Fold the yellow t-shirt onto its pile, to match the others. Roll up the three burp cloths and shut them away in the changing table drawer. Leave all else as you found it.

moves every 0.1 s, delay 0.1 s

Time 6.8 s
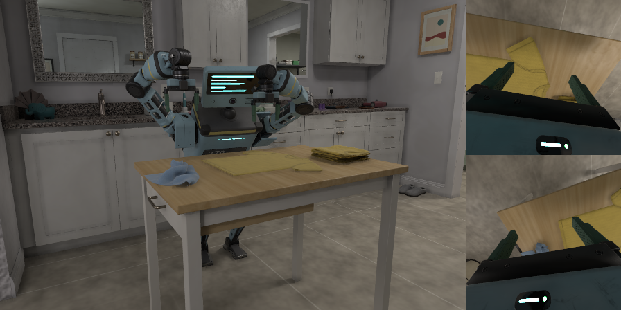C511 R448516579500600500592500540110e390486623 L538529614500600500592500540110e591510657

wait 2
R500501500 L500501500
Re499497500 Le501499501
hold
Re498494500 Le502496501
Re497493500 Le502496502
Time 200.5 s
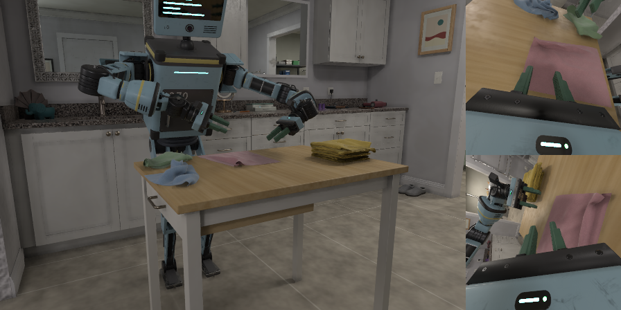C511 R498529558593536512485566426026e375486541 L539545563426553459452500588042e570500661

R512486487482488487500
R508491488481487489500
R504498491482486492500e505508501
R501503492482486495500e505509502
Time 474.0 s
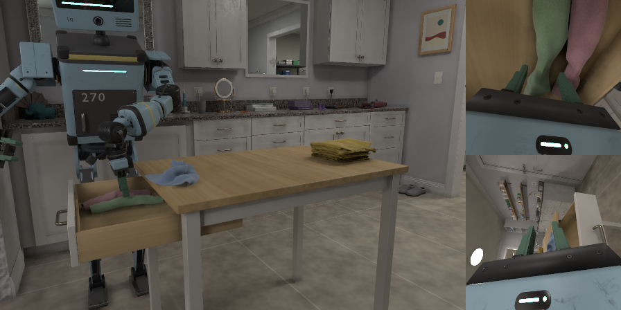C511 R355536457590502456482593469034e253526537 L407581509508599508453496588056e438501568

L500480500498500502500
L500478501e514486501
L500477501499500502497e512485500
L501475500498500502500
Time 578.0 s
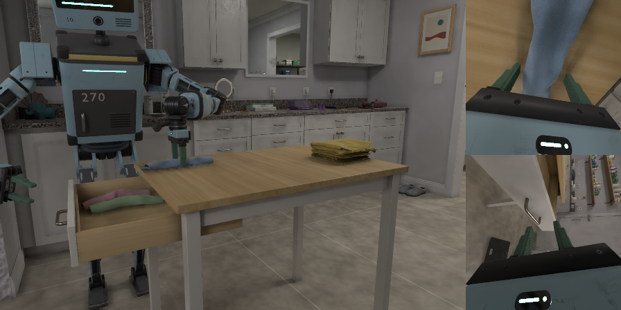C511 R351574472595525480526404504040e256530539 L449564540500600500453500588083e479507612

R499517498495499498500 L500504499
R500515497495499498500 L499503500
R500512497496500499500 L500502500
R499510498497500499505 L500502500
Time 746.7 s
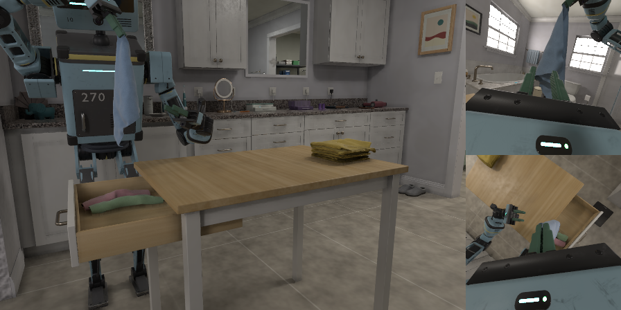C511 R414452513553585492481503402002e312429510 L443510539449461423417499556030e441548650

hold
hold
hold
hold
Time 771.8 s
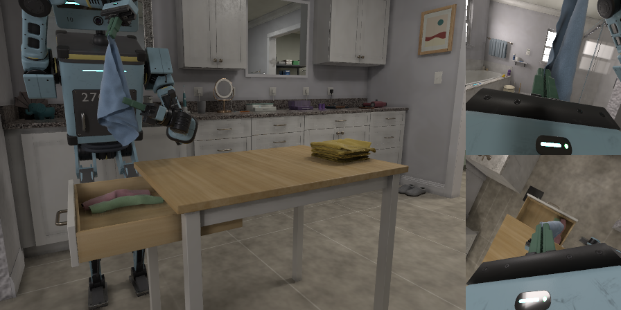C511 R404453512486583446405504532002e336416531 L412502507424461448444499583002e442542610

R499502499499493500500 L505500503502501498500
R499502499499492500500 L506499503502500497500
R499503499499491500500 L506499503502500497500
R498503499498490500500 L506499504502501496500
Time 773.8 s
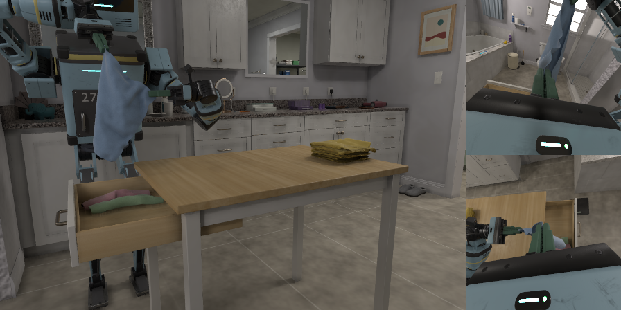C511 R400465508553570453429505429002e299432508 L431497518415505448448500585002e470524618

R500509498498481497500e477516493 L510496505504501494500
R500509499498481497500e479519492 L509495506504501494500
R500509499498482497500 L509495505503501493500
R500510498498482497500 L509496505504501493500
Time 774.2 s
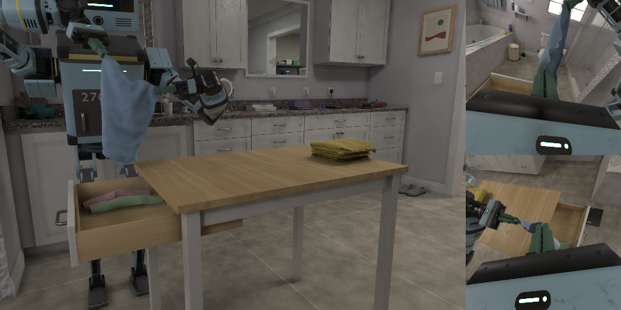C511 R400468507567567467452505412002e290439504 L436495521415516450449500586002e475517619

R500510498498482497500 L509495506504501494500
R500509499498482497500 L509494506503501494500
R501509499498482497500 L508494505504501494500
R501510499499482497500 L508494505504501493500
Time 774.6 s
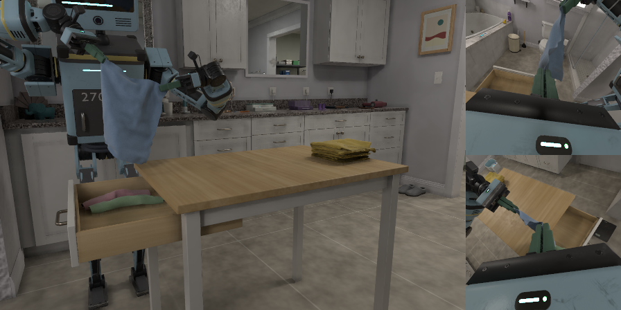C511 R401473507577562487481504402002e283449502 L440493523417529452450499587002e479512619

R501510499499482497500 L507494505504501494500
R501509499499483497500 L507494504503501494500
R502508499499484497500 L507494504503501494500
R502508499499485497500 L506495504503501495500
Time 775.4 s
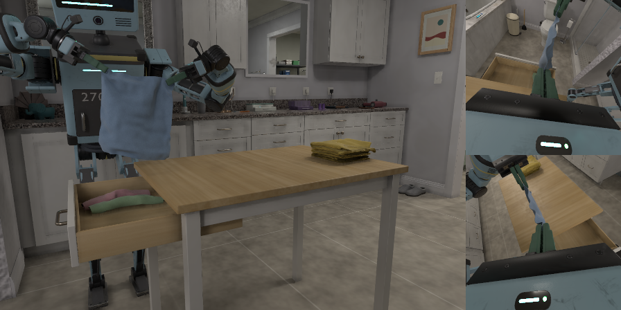C511 R402480506580557519523501403002e282464499 L445488526421544457452499588002e483502617

R501506500500491499500 L503497502502501496500
R501506500500491499500 L503497502502500497500
R502505500500492498500 L502497502501500498500
R502505500500493498500 L502497502501500498500
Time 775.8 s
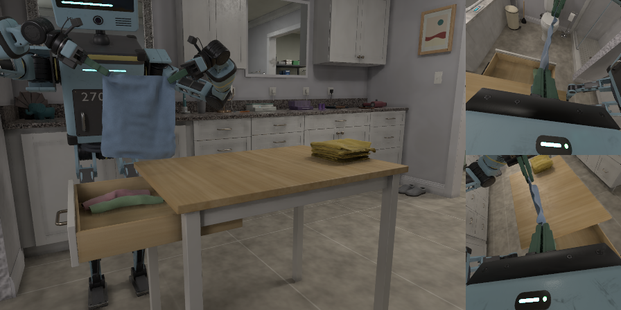C511 R402483506578555530535501406002e285468499 L446487527423549459452499588002e484499617

R501503500500494499500 L502497501501501498500
R501503500500494499500 L502497501501501498500
R501503500500495499500 L501499501501500498500
R501503500500496499500 L501499501501500498500
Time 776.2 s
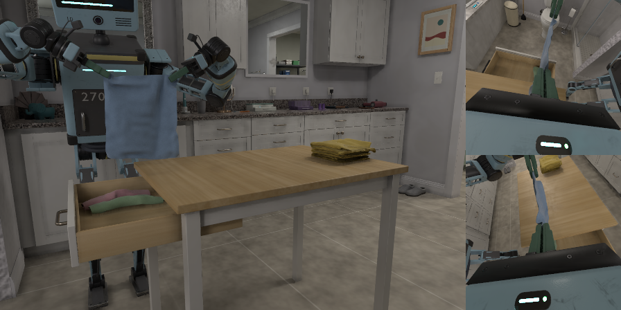C511 R403484506576553537543500410002e287471498 L447486528424552460453499588002e484498616

R501503501500496499500 L501498501501500499500
R501503500500496500500 L501498500501500499500
hold
R500500500
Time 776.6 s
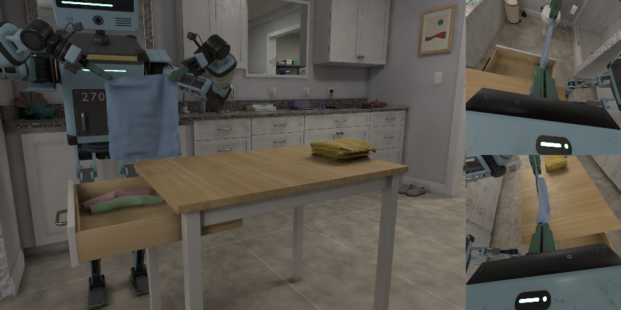C511 R403485506575553541548500412002e289473498 L447485528425554461453499588002e484496616

hold
hold
hold
hold
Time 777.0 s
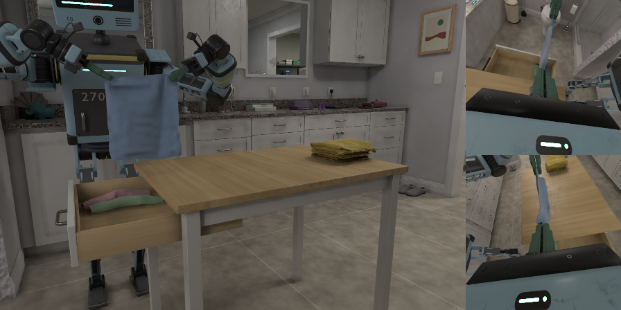C511 R403485506575553540548500412002e288473498 L447485528425554461453499588002e484497616

hold
hold
hold
hold
hold
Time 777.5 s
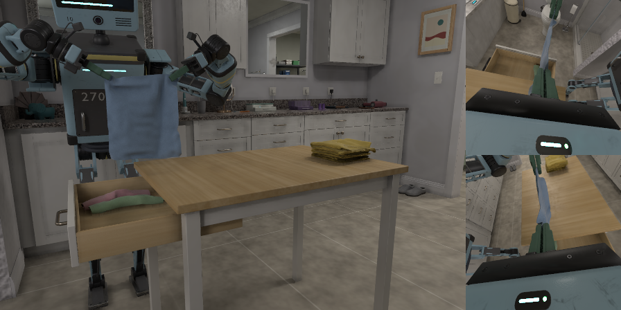C511 R403485506575553540548500412002e288473498 L447485528425554461453499588002e484497616

hold
hold
hold
hold
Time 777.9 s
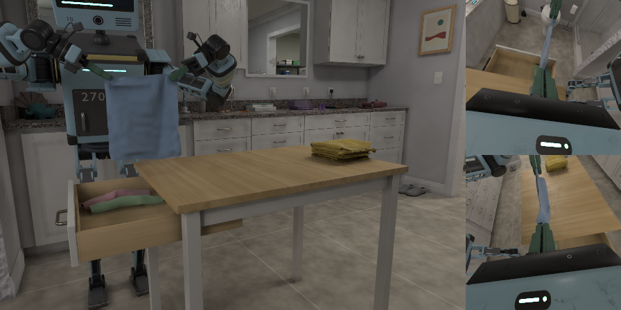C511 R403485506575553540548500412002e288473498 L447485528425554461453499588002e484497616

hold
R499500500502500501500 L500500501502500501500
R499501500504500502500 L500500501504500502500
R499501500505500503500 L500501501506500503500
R498501500506500503500 L500501501506500503500
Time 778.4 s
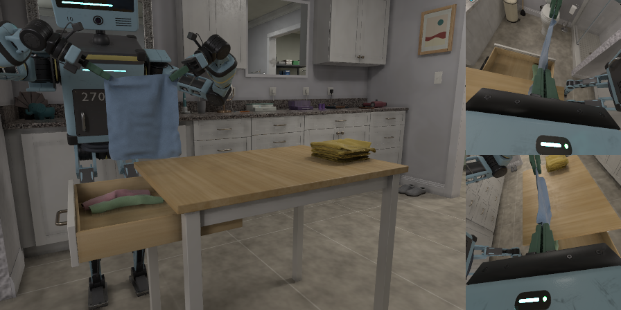C511 R403485506573553542548504412002e289473498 L447486528424554463453494588002e484496615

R498501500506500503500 L500501501506500503500
R498501500507500504500 L500501501507500504500
R498501500507499504500 L500501501507500504500
R497501500507499504500 L500501501508500504500
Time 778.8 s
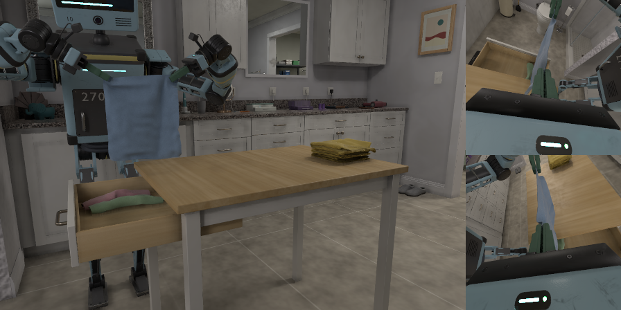C511 R402486506570553548547516413002e290474498 L447486529421553468453483587002e484496613

R497501500508500504500 L499501501508500504500
R498501500509501504500 L499501501508500504500
R498502500509500505500 L499502500509500504500
R498502501509500505500 L498502500510500505500
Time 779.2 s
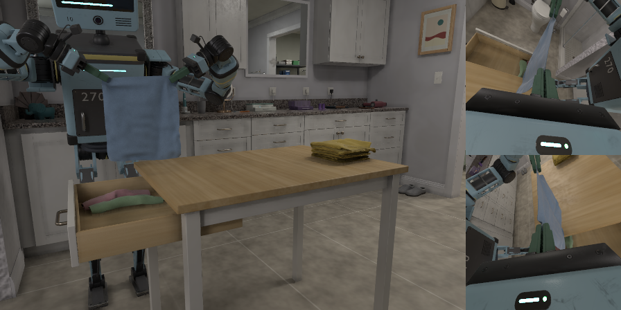C511 R401486506567551554546529416002e292474498 L447487529418551474455469584002e483495610

R498502501510500505500 L498502501510500505500
R498502500511500506500 L498502501510500505500
R497502500511500506500 L498502501511500506500
R497502501511500506500 L498502501511500506500
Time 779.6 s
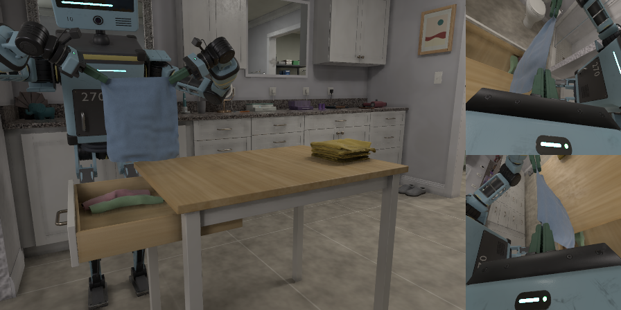C511 R400487506563547562542546422002e294476498 L446487530414548482458453578002e482495608

R497502501512500506500 L497502501512500506500
R497503500513500507500e505501499 L497502501512500507500
R496503500513500507500 L497502501513500507500
R496502501513500507500 L497503501514500507500
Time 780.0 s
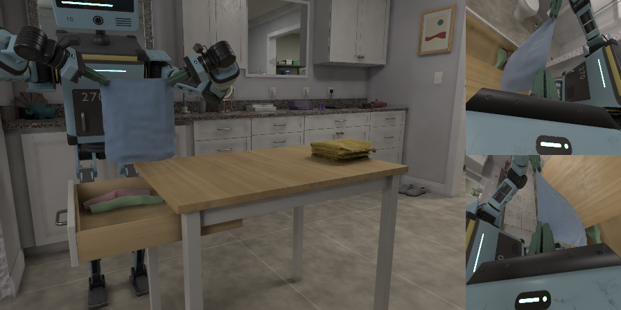C511 R399488506559541570537563432002e296477498 L444489530409541490464436568002e481496605

R496501501514500507500 L497502501514500507500
R497503501514499508500 L496504501514500507500
R497504500515499508500 L497503501514500508500
R497504500514500507500 L497503501514500508500
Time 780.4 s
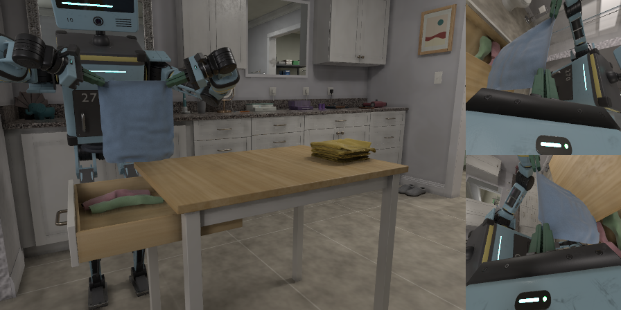C511 R397489507553531579528582449002e299480498 L443490530405530499473418550002e479497603

R497502500509500504500 L498502500509500504500
R499500501503500502500 L499500500503500501500
hold
hold
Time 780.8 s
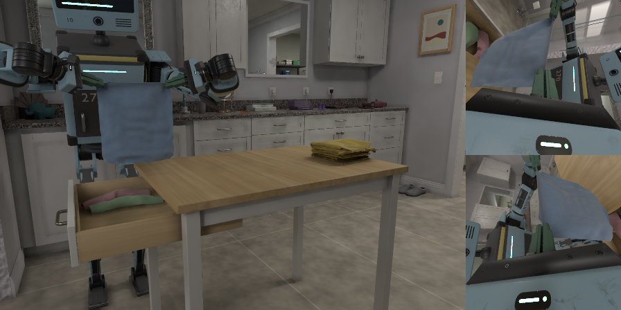C511 R396490507553527581524587456002e299481498 L442490531404527501477413543002e478498602

hold
hold
hold
hold
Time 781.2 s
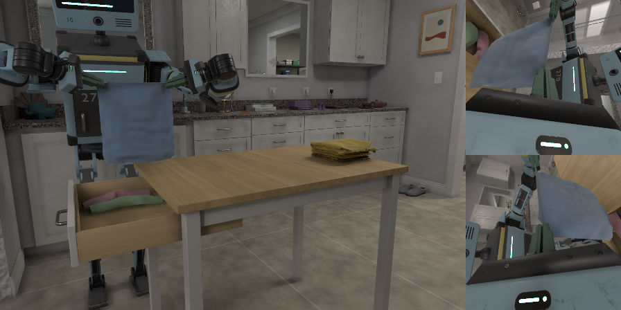C511 R396490507553527581524586456002e299481498 L442490531404527501476413543002e478498602

hold
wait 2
R498501500505500502500 L499501500505500503500
R497502501510500505500 L498502501510500505500
R497503501513500507500 L497503501513500506500
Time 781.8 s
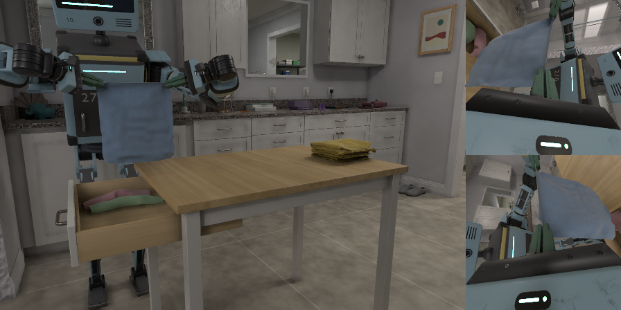C511 R396490507552523583521590462002e299482498 L442491531403523503480409537002e478499602

R498503501513500507500 L498503501513499507500
R497503502513500507500 L498503502513500507500
R497503501513500507500 L497503502513500507500
R496503501513500507500 L497503501514500507500
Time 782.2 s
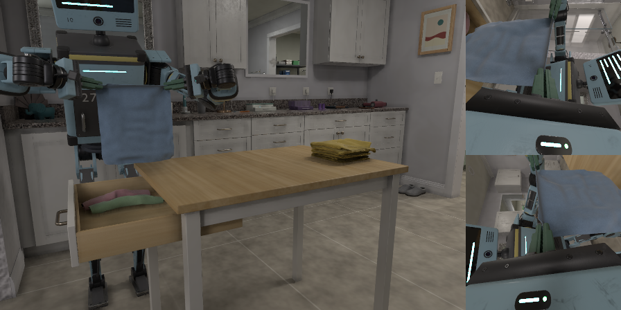C511 R394491508550512586510598481002e300486499 L441492531401511506490402518002e477501602

R496503502514500507500 L497504501514500507500
R497503501514500507500e499505501 L497503501514500508500
R497503500514500507500 L497502501514500508500
R497503501515500508500 L497503502515500508500
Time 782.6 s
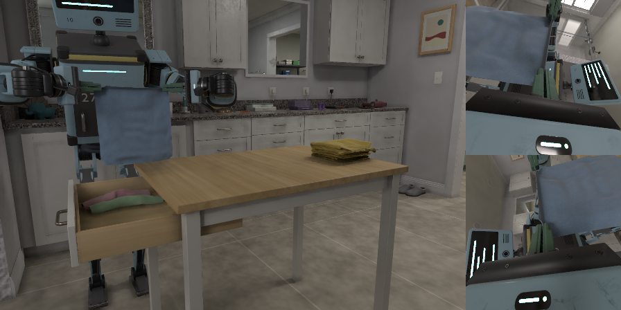C511 R393493508549499587499600501002e299488499 L439493532400498507502400496002e475505602

R496503501515500508500 L496503502515500508500
R496503501515500508500 L496503501515500508500
R496504501515500508500 L497503501515500508500
R497503501515500508500 L497504501515500508500
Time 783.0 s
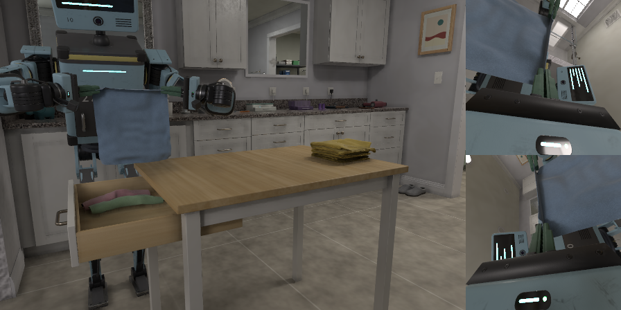C511 R391494509550486585487596524002e297493500 L438495532401485505514405474002e475509605

R497503501516500508500 L497504501515499508500
R496503502516500508500 L497503502515500508500
R496503502515500508500 L497503502515500508500
R496503501515500507500 L497503501516500508500
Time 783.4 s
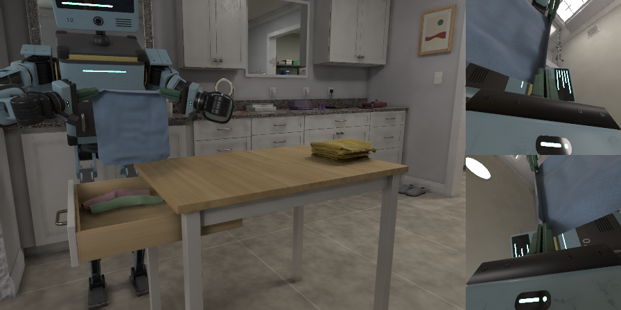C511 R390495509553473580475586545002e294497501 L436496533404472500525415453002e474513609

R496503501516500508500 L497503502516500508500e502505513
R496503501516500508500 L497503502515500508500
R496503502515500508500 L497503502515500508500
R496504502515500508500 L496503502515500508500
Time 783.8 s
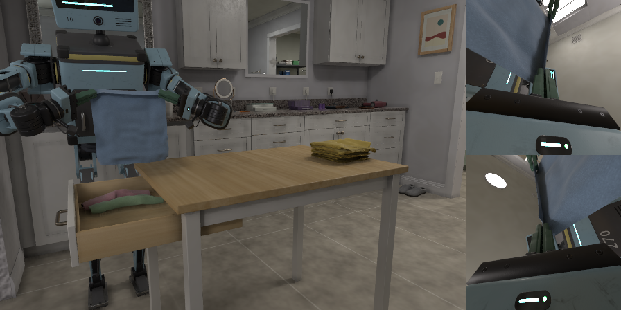C511 R388497510557462572465569564002e289500503 L435497534408461492535432435002e475516615

R496503502515500508500e488503502 L496502502515500508500
R496502502515500508500e488502502 L496503502516500508500
R496502502515500508500e487503504 L496503502515499508500
R496503502516500508500e486504505 L497502503515499508500
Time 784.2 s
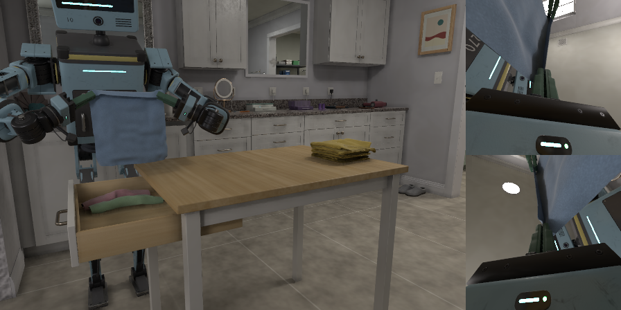C511 R386498511563454563458548577002e284502505 L433498534414453481542454422002e475518622

R495503503516500508500 L496502503515500508500
R495503503515500508500 L496503503516500508500
R496502503515500508500 L496503503516500508500
R496502503516500508500 L496503504515500508500
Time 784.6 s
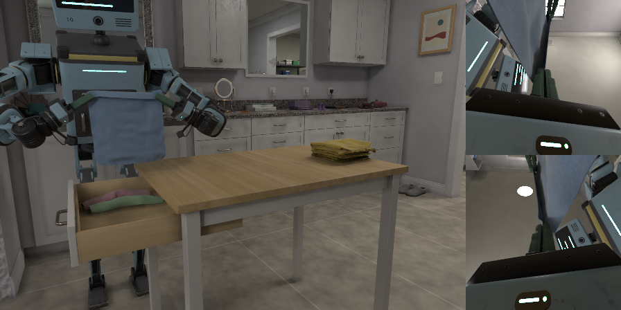C511 R384499512569449551454523586002e277503507 L431499536420449469546479414002e476520629

R495503503516500508500 L495503504516500508500
R495503503515500508500 L495502503516500508500
R495502503515500508500 L496502503515500508500
R495502503516500508500 L496503503515500508500
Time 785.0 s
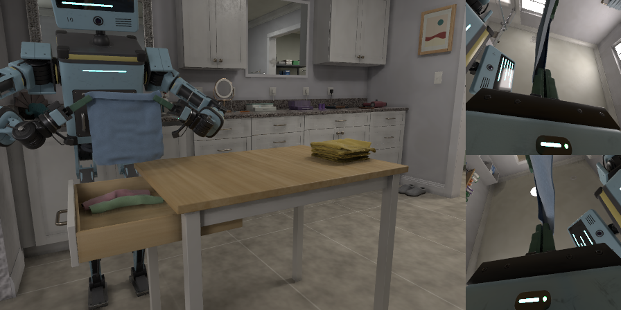C511 R382500513576447538452496588002e270504509 L429500537427448457547506412002e477519637

R495502503516500508500 L496503504516500508500
R495502504516500508500e486494504 L495502504516500509500
R496502503514500508500e487493503 L495501503514500508500
R497501502509500505500 L497502502509500504500
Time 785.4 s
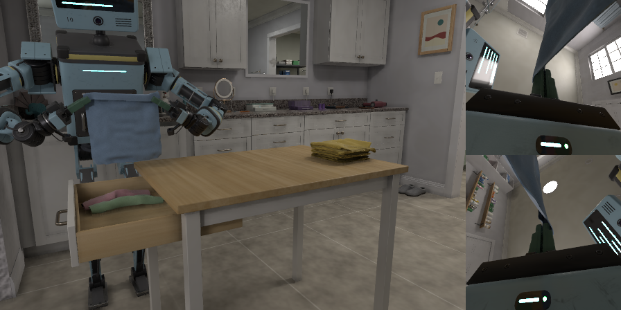C511 R380501515582450526455469584002e264502511 L427501539433450445545532417002e478518644

R499501501
L501500500
L501500500500500500500
hold
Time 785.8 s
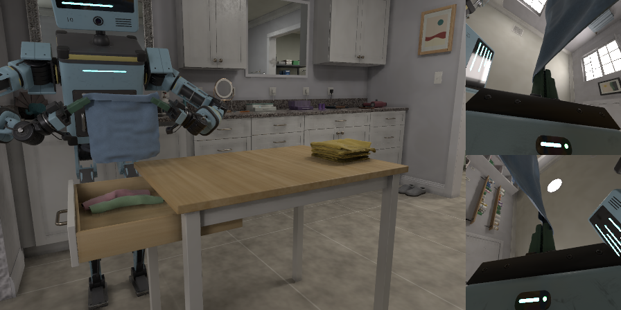C511 R380501515583450525455466583002e263502512 L427502539434451443544535418002e479517645

hold
hold
hold
R500500500501500501500 L500500500501500501500
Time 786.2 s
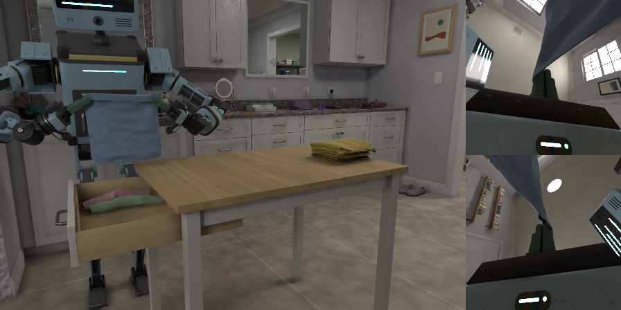C511 R380501515583450525455466583002e263502512 L427502539434451443544535418002e479517645

R498500501504500502500 L499500501504500502500
R497501502507500504500 L497500502507500504500
R497501503509500505500 L497501503509499505500
R497501502510500505500 L498501503510499505500
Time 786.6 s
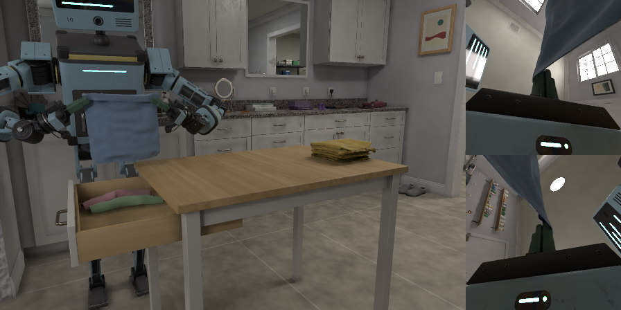C511 R379501516586453519458455578002e260501513 L426502540437454437542547423002e479517648

R497501502511500505500 L498501503511500505500
R498501502511500506500 L498501502511500506500
R498501502512500507500 L499501502512500506500
R499501502512500507500 L500501502512500506500
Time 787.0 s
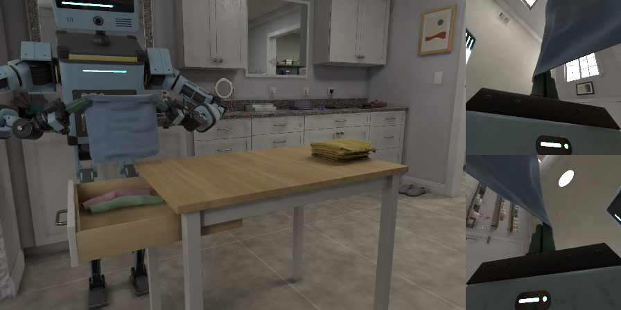C511 R378502517590458513462440570002e256500515 L425502541441459431538562431002e480514652

R499502501513500507500 L499501502513500507500
R499502501514500507500 L499502501514500508500
R499501501515500507500 L500501501515500508500
R499501501516500508500 L500501502515500508500
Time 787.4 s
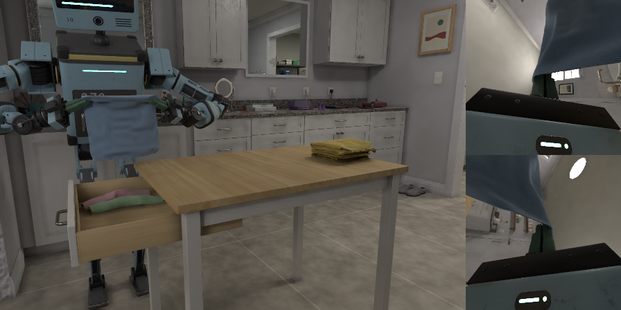C511 R378502517594466505470423556002e253498516 L425503541445468423530579446002e481511656

R499500501516500508500 L500501502515500508500
R499501501516500509500e493492502 L500501501516500508500
R500502501516500509500e494492502 L500501501517500508500
R500501501516500508500 L500501501516500508500
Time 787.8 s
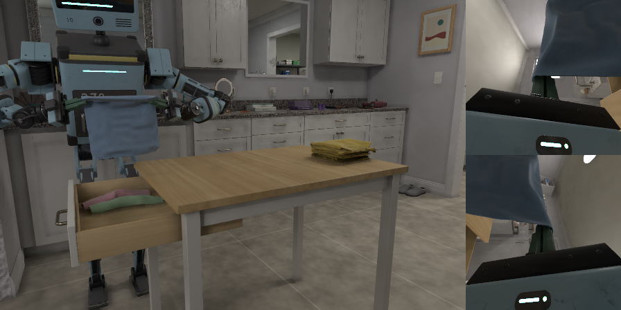C511 R378503518598479498481408535002e249496518 L425503542448480417519592467002e483507659

R499501500516500508500 L500501501516500508500
R499502500516500509500 L500501501517500509500
R500501500516500509500 L500501501516500509500
R500501500516500509500 L500502500516500508500
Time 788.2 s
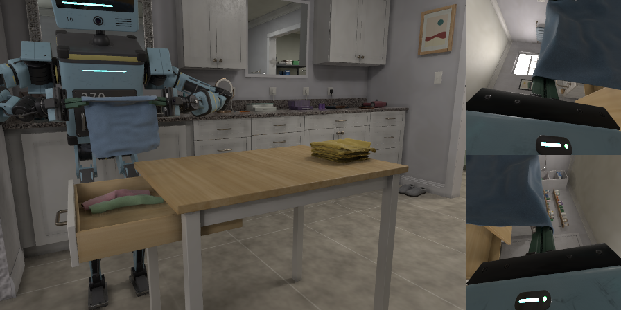C511 R378503518600495494495400509002e247493519 L425504542450496413504600493002e484503660

R501501500515500508500 L501502500516499508500
R502502499516500508500 L502502500516499508500
R503503499516500508500 L504502499515500508500
R505503498516500509500 L506502498515500508500
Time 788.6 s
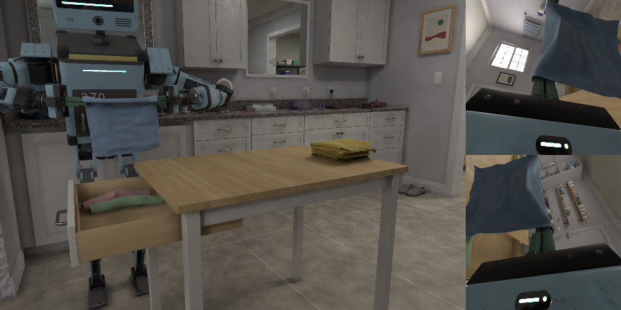C511 R379504518600507495506401488002e248486516 L426505542450509414493599514002e486497659

R507503498516500509500 L507503498516500508500
R508504497516500509500e514470486 L508503499516500508500
R508504497516500509500e517468487 L509503498516500508500
R509503497516501509500e518468488 L510504497516500508500
